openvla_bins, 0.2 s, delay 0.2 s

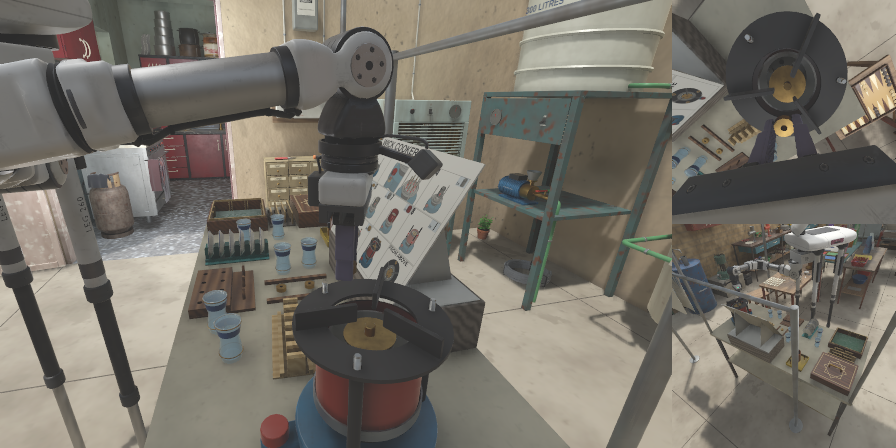R 13 50 420, -2 94 35, -17 34 -92, 24. Base. Camera 471, 2 -94 -35

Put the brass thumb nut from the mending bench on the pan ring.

131 141 102 129 128 128 1 128 128 128
